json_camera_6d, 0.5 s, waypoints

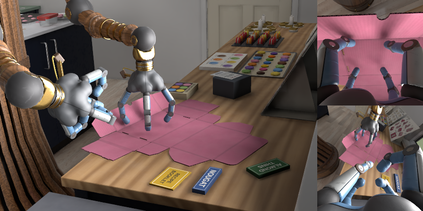R -163 1 1239, 46 13 88, 76 46 -46, 15, tips 0 0 178, 35 0 132, 0 34 132, -34 0 132. L -38 45 1588, 4 94 34, -4 -34 94, 115, tips 0 67 179, 72 2 179, 0 -67 179, -65 -1 179. Base. Camera 1411, -5 -94 -34
{"right": {"position": [-0.163, 0.001, 1.239], "rotation": [0.460, -0.880, -0.115, 0.759, 0.458, -0.463], "gripper": 0.015, "thumb": [0.000, 0.000, 0.178], "index": [0.035, 0.000, 0.132], "middle": [0.000, 0.034, 0.132], "ring": [-0.034, 0.000, 0.132]}, "left": {"position": [-0.038, 0.045, 1.588], "rotation": [-0.998, 0.053, -0.024, -0.041, -0.341, 0.939], "gripper": 0.115, "thumb": [0.000, 0.067, 0.179], "index": [0.072, 0.002, 0.179], "middle": [0.000, -0.067, 0.179], "ring": [-0.065, -0.001, 0.179]}, "base": [0.000, 0.000, 0.000]}

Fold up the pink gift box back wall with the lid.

{"right": {"position": [-0.163, 0.001, 1.240], "rotation": [0.460, -0.880, -0.115, 0.759, 0.458, -0.463], "gripper": 0.014, "thumb": [0.000, 0.001, 0.179], "index": [0.035, 0.000, 0.132], "middle": [0.000, 0.034, 0.132], "ring": [-0.034, 0.000, 0.132]}, "left": {"position": [0.035, 0.022, 1.613], "rotation": [-0.998, -0.006, -0.063, -0.057, -0.339, 0.939], "gripper": 0.117, "thumb": [0.000, 0.068, 0.179], "index": [0.069, 0.000, 0.179], "middle": [0.000, -0.068, 0.179], "ring": [-0.067, -0.001, 0.179]}, "base": [0.000, 0.000, 0.000]}
